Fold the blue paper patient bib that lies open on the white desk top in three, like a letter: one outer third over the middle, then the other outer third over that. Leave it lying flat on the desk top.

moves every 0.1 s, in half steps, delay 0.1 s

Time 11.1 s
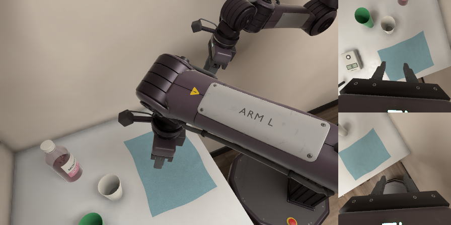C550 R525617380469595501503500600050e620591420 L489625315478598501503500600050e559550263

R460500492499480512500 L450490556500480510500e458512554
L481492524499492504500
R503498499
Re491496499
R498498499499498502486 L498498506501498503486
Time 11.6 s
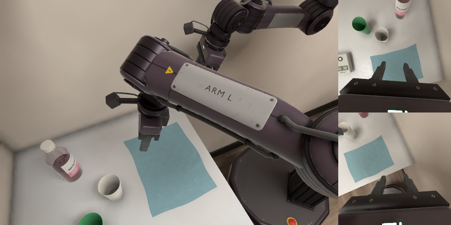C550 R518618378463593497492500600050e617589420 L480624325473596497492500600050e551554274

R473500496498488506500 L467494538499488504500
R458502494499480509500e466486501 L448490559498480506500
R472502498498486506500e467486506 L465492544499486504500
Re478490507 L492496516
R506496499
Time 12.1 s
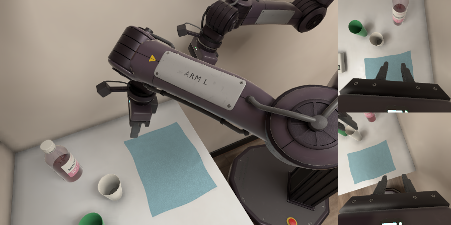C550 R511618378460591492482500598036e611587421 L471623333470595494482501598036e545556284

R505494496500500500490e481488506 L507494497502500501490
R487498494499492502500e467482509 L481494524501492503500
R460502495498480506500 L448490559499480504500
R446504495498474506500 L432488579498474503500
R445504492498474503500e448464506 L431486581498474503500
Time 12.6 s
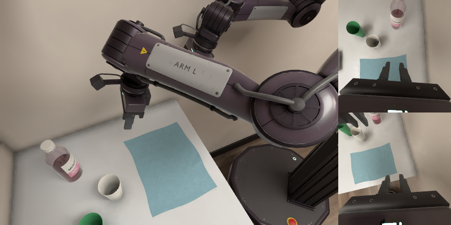C550 R506618375458590488472500596026e605584423 L464621340469595491472499596026e541556292

R459500489498478503500 L446486565498478503500
R473498489499482502500 L464486546498482503500
R488498492499490502500 L483488525
hold
hold
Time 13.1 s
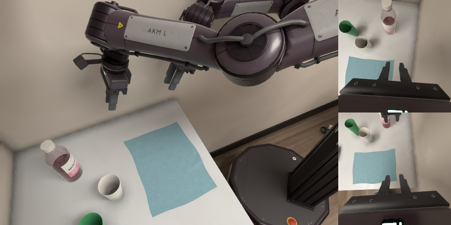C550 R497619373459589480457501590026e596577423 L452619354469594485457501590026e533549316

hold
R501498503
hold
R503498502 L504498501
R504506501e496504499 L506506499e497504508
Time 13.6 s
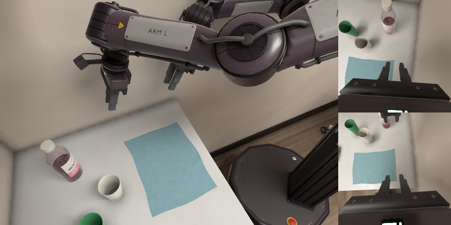C550 R496619373459589480457501590026e596577423 L452619354469594485458500591026e533549316

R504518501e494516498 L506518499e497516508
R504530501e494528498 L504528501500498500500e499530509
R502540501e494534501 L503538502e499536509
R502548501e494536501 L504548501e500540507
R503546502e494536501 L503546499e500540507
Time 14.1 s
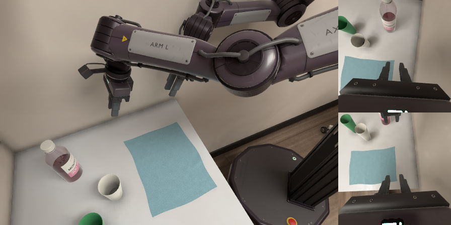C550 R497628373459589480457501590026e596583424 L452628354469594485457500590026e533556316

R504540501e496536499 L504540501e498538506
R503536502e496536499 L504536501e498536506
R503538502e494536498 L504536501e498536506
R503538502e494536498 L504536501e498538506
R502538501e494536498 L504538501e498538506
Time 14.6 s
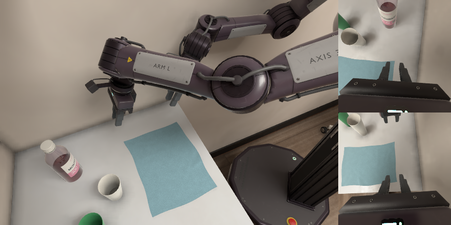C550 R497640373459589480457501590026e596595424 L452640354469594485457500590026e534567316

R502538501e494536498 L504538501e498538506
R504538501e496536499 L504536501e498538506
R504538501e497536498 L504536501e498536506
R503536502e495536497 L504536501e498536506
R502538501e494536498 L504536501e498538506
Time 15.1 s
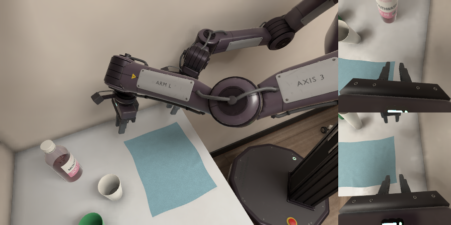C550 R497651373459589480457500590026e596606424 L452651354469594485457500590026e534579316

R502538501e494536498 L504538501e498538506
R503538499e496536499 L503538499e498538506
R504532501e495536497 L503532499e498536506
R503524502e495536497 L504524501e497534505
R502514501e493522496 L504512501e497520505
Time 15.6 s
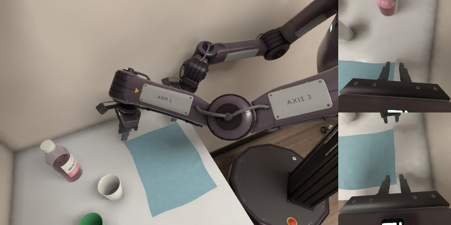C550 R497661374459589480458500591026e596617424 L452662354469594485457500590026e534590316

R503504499
hold
hold
hold
hold
R502516501502498501500 L503516499
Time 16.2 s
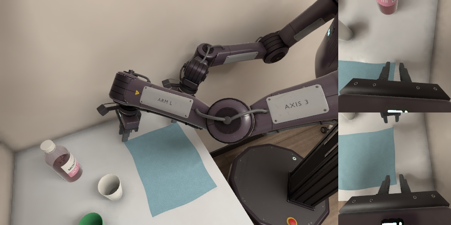C550 R497663373459589480457501590026e596621423 L452663354469594485457500590026e533593316

R500532500 L501532498
R500534500 L501534498
R502528501 L502528501502500501500
R503522502 L504520501
R504514501500500500500 L504512501
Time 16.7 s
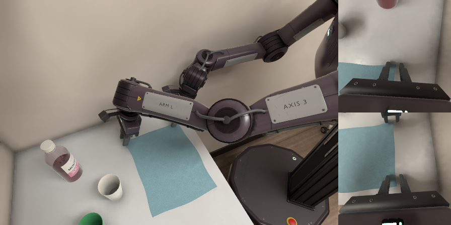C550 R496670373459589481457500590026e596621425 L452670354469594485457500590026e534595317

L504508501
R503508502
hold
hold
L504506501
R503506502501500498474 L504504501501500498474
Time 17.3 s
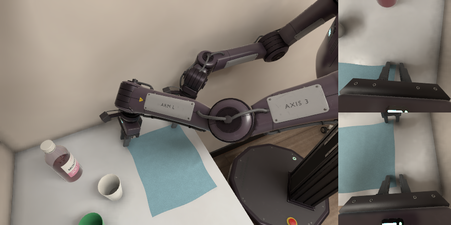C550 R496671373459589480457500590026e596621425 L452671354469594485457500590026e534595317

R503504502
hold
hold
hold
hold
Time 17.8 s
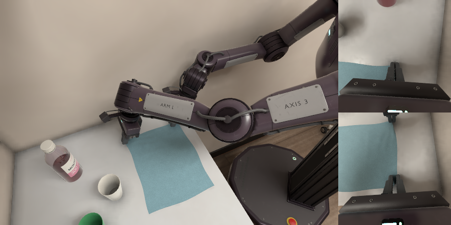C550 R496671373459589480457500590003e596621425 L452671354469594485457500590001e534595317

hold
hold
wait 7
R503480509503506499500 L503480507
R505454518504512501500 L501454513
R504430522505522503500 L501428520
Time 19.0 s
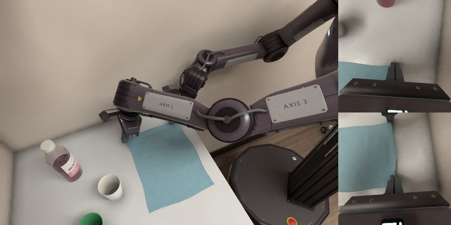C550 R496668375458589483459498591001e596621425 L451668355470594486457500590001e534595318

R507424529508530506500 L504422527
R504446534508528506500 L500442532
R497476537507522504500 L498472532
R496492524 L500492522
hold
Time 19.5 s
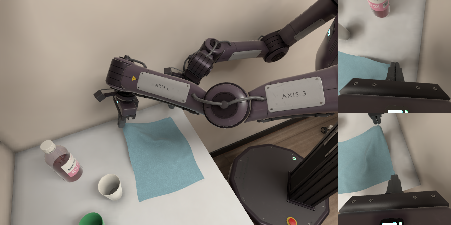C550 R496655383452588498481491598000e597622426 L450655362469594486457500590001e532588323

hold
L506496499
hold
hold
hold
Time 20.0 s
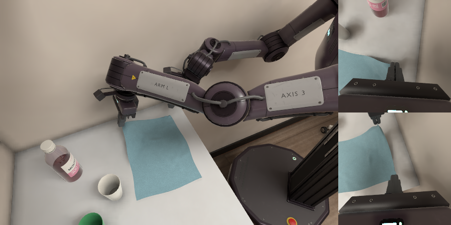C550 R496655383452588498481491598000e597622426 L450655362469594486457500590001e532588324

R493506503496506499526
R486516503494510498500
R484526502494510498500
R486532500494510498500
R486532500492512497500
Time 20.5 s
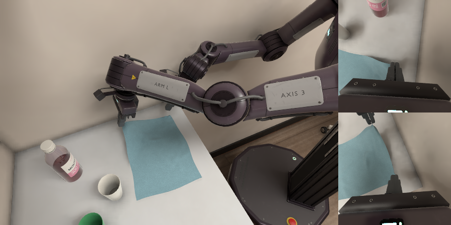C550 R493660383454589498488496599000e595620426 L450655362469594486457500590001e532588324

R486530500492512497500
R492528502
R499526502
R503522502499500502500
R504518501
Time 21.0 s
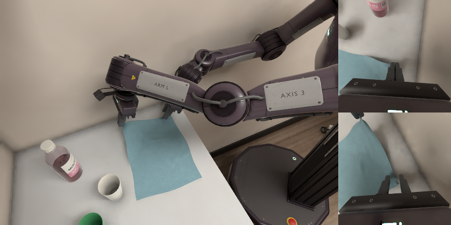C550 R490668383455589498494500600026e594619425 L450655362469594486457500590001e532588324

R504514501
R503510502
R502506501
hold
hold
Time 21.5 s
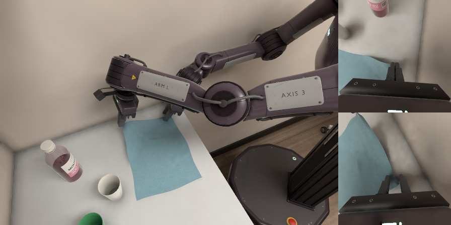C550 R490671383454589497494500600026e594619426 L451655362469594486457500590001e532588324

R503502502500500500474
hold
hold
hold
hold
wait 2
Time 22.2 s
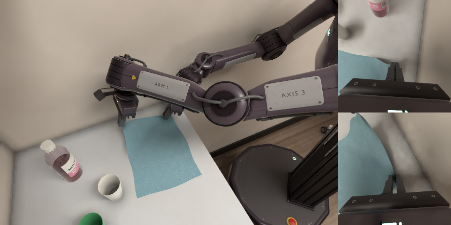C550 R490671383454589497494500600003e594619426 L450655362469594486457500590001e532588324

hold
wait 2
R505490503 L504496501
R507476504503500499500 L505496503
R510458507 L507494504
R512448508503502502500 L507494504
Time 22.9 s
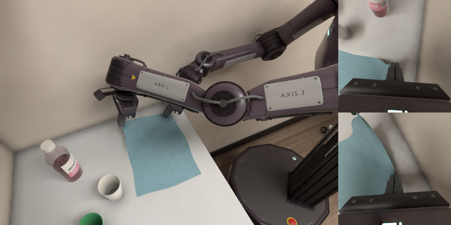C550 R490669384455589498494499600002e594619426 L450655363469594486457500590001e532588324

R512446511503502502500 L508494506
R514448512503502502500 L507494507
R515458510504502501500 L507494507
R514470512504502501500 L507496507
R508484506
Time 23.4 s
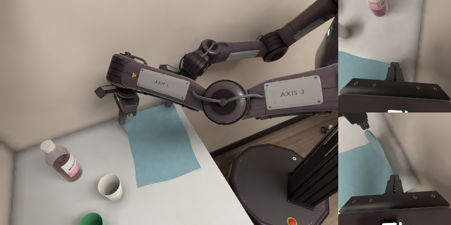C550 R493655386453588501496496600002e596621426 L451654364469594485457500590001e532588325

L506498502499500502500
R502498501 L504496501
hold
hold
L504498501
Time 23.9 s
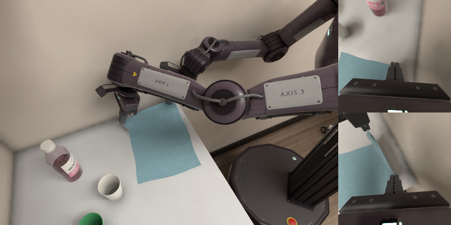C550 R494654387453588502496495600002e597621426 L451654365469594485457500590001e532588325

R504498501 L507498500
R506496502 L509496501
hold
hold
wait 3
Re487490508
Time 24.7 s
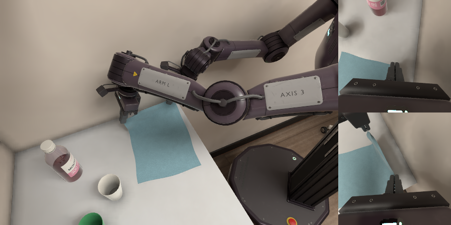C550 R494653387453588502496495600002e597622426 L452654365469594485457500590001e532588325

hold
R505498496500498500500e487488508 L506498495500502500500
R512502479499492502500 L511500483
R519502462499488502500 L515502471500504500500
R525500445498482499500 L518498459500506500500
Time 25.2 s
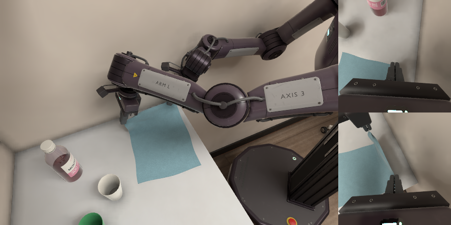C550 R495654385452588501493495600002e595620427 L453654363469594485458500591001e532589323

R529498435497478498500 L524500451500508500500
R532502432497478498500 L523508448500508500500
R529510435497478498500 L521518451500508500500
R527522439497478498500 L520526456500508500500
R524534446497480498500 L520534460500506500500
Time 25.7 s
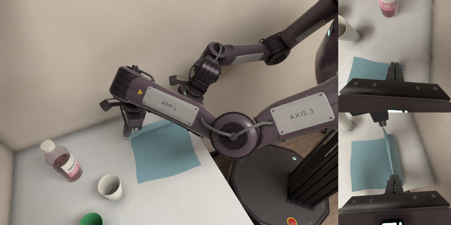C550 R502654369454588491476498597002e597622421 L457656352468594487464500593001e535596308

R523544452498484499500 L516542465500506500500
R519546462498486499500 L514542473
R514540476498490499500 L511534481500502500500
R509530487500494500500 L507522490500502500500
R505514496 L505510496
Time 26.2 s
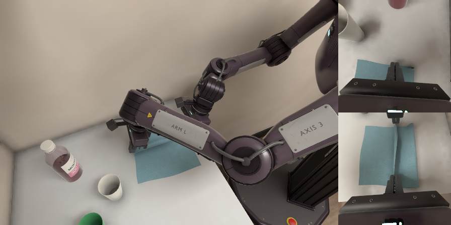C550 R507667355458589482461500592002e597622420 L461667341467594489469500595001e540601298

L503500499
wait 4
L502496501
hold
hold
R503498499500500500516 L502496501500500500517
hold
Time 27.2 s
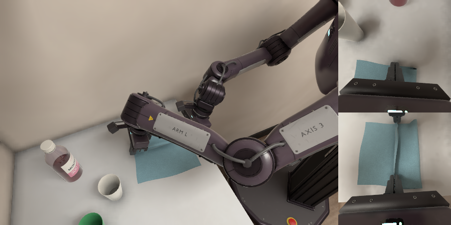C550 R508669355458589482460500591002e597622421 L461669341467594489469500595001e540601297

hold
hold
hold
hold
L503498499
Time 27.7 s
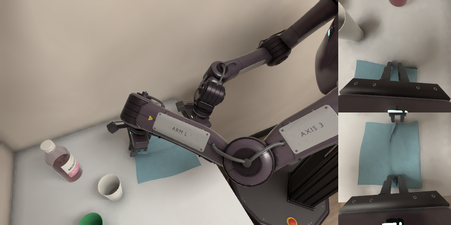C550 R508669354458589482460500591018e597622421 L461669341468594490469500595018e540601297

R506498492 L506498492
R510498482 L510498482
R508498484e487490498 L510498482
Re480482508
R502498501500500500508e479482510 L503498499500500500508
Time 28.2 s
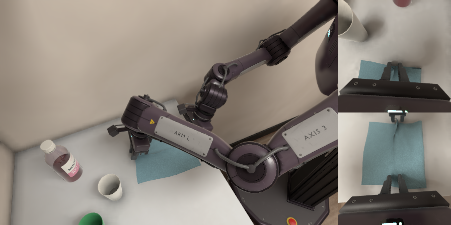C550 R509669351458589482460500591018e596621420 L462669338467594490469500595018e541601295

R507498490e484486499 L507498490
R511498473 L512496472
R513492463498498503500 L513490463499500502500
R515484464496498507500 L514486466498500506500
R517480461496496509500e494494498 L516480462497500508500
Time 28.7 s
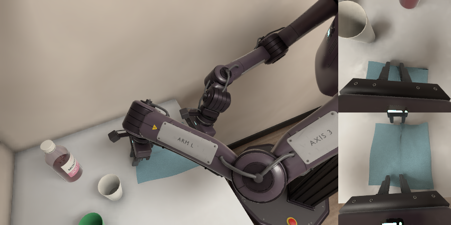C550 R510668345457588481459500591026e593619419 L464668332466594489469500595026e543601290

R519478450495494511500e489490498 L519476450496500509500
R522476442494494513500e487488494 L522476442498500511500
R525478442495494511500e485486494 L525480442499500509500
R524482451496494509500e482482495 L523484452497500508500
R518488464496496507500e481480497 L518488464497500505500
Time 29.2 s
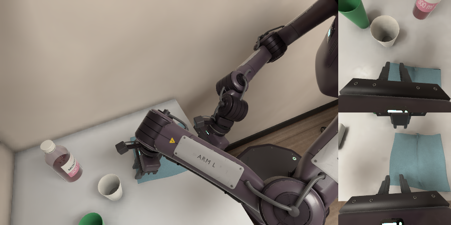C550 R516662331450583475454499589026e591617419 L469662317458590487469499595026e551599274

R511492481e485484497 L511492481
R505496496499500502500
hold
hold
R501516503500498500500 L501516503499500502500
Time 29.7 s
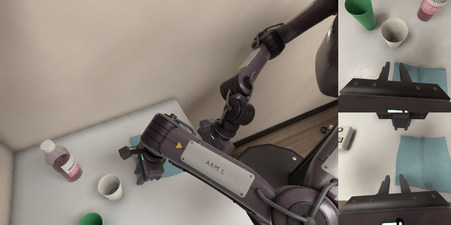C550 R518661327448581473454500589026e588614419 L471661314457589486469500595026e554596269

R498534503 L498534503
R497538505 L501536503
R501530503 L502528501
R503520502 L503520502
R504512501 L504514501
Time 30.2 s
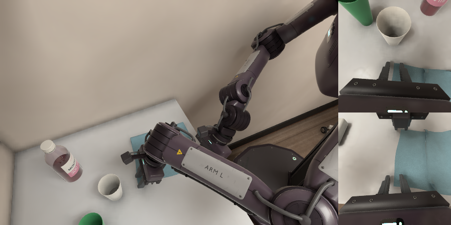C550 R517670327448581473453500588026e588614419 L470670314457589486469500595026e554599270

R504506501
L503502499
R502502501
R502502501500500500474 L502502501500500500474
hold
hold
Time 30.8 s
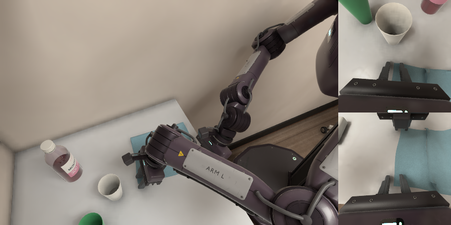C550 R517670327448581472453500588026e589614419 L470671314456589486469500595026e555599270

hold
hold
L503502499
hold
hold
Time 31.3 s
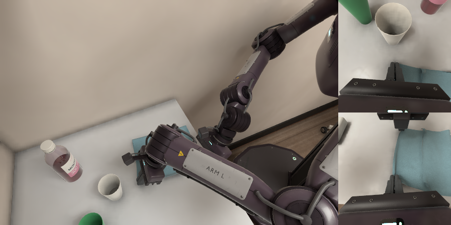C550 R517670327448581472453500588002e589614419 L470671314456589486469500595001e555599270

hold
hold
Re494494498
Re486484500 Le494494501
Re481478499
R502494504 L501492503
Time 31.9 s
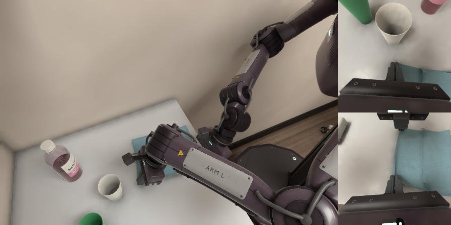C550 R517670327447580472453500588002e587613420 L470671314456589486469500595001e554598270

R500476510499502497500e493490503 L500476507
R498456521501506496500e495492504 L495456518
R498444532502508494500e497498501 L493444529
R495446540504512491500 L491446538
R490452547505516489500 L489450545
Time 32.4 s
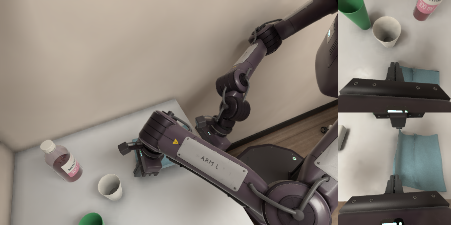C550 R516661333450583476457501591002e585611421 L469661319456589486469500595001e552598272

R486460553505518489500 L487458551
R484472559506520487500e492488487 L485468558
R483484564506522485500e480474491 L484482562
R484496566504522483500e479472495 L483494564
R484510566503522485500 L486508560
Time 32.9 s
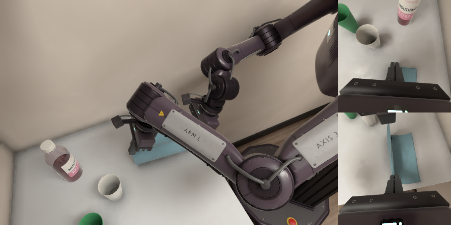C550 R511653349457590488475501597002e584609419 L464654334456589486469500595001e543599286

R484522562503522488500 L487520559
R488534557503520488500 L488532553
R489544548502516489500 L489540545
R491546538501512491500 L494542534
R496538527500508493500 L498536525
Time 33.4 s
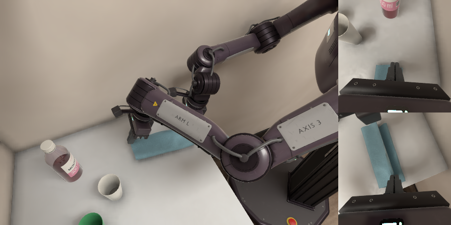C550 R506663364467594497493500600002e583607420 L459662349457589486469500595001e539601299

R500524514 L501524513
R503510507500502500500
L503500499
hold
hold
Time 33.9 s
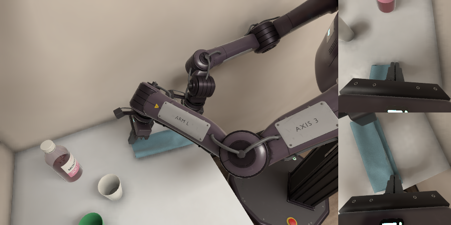C550 R506667367469595498496500600002e583608421 L459667351456589486469500595001e540602301

hold
R503498502500500500517 L502496501500500500517
hold
hold
R503498499
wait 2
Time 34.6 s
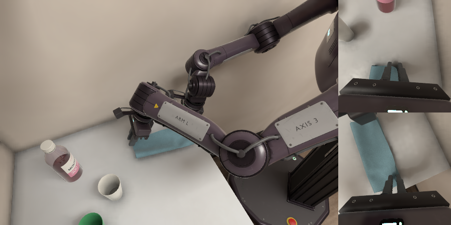C550 R506667367469595498496500600018e583608421 L459667351457589486469500595018e540602302

R502498508500506500500 L503498507
R498498521500514500500 L499498519
R495500528499518497500 L495498528
R494502530499520497500 L494500530
R495506521500516500500 L495506521
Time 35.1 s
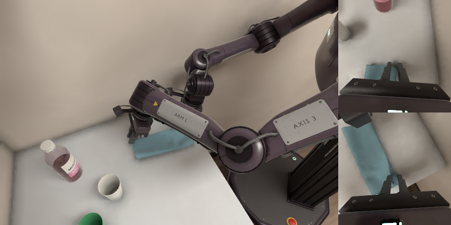C550 R505668370470595501504500600019e583608421 L458667354457589486469500595018e539602305

R499516512 L500514510
R502514504500502500500 L503514502
R503506502
hold
hold
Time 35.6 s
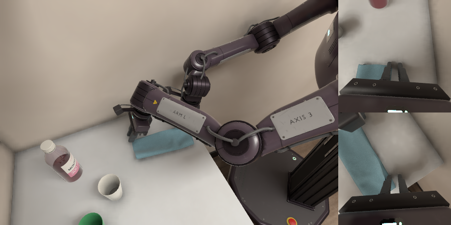C550 R503671373471596503512500599019e584608422 L457670357457589486469500595018e538602308

L503498499
hold
hold
hold
L504498501
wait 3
R504478498501500503504 L503480499499500502504
R505458496500500507511 L504458498499500504511
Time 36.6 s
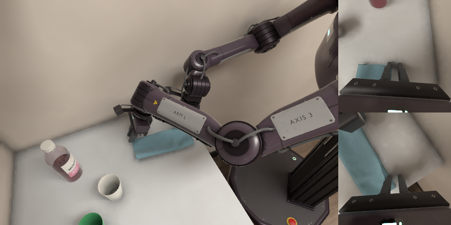C550 R504671373471596503512500599019e584608422 L457670357456589486469500595018e539602307

R507440493502500511500 L506440492499500504500
R507434490502500511500e495494497 L509434487498500503500e491484492
R504456491500500507500e482476502 L506454492498500503500
R502484497501500503500e472460513
Re469452517
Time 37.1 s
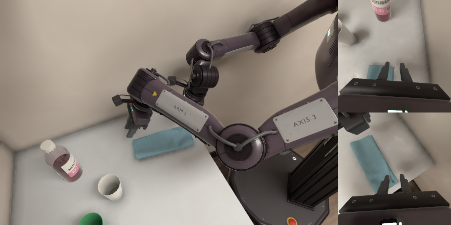C550 R504657371463593504512501599030e583607423 L458657355453587485470500595029e538600304

Re470450519
Re473448515
R504496501e475446512
R504504501
hold
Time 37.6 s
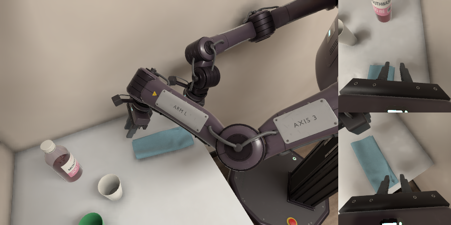C550 R504657371463593504512500599030e578599426 L458657355453587485469500595029e538600305

hold
hold
hold
hold
Re510518490
Re520536485
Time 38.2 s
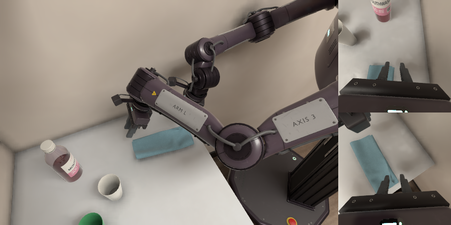C550 R505658370463593504512500599030e578600426 L458657355453587485469500595029e538600305

Re524538482
Re524534482
Re520528485
hold
hold
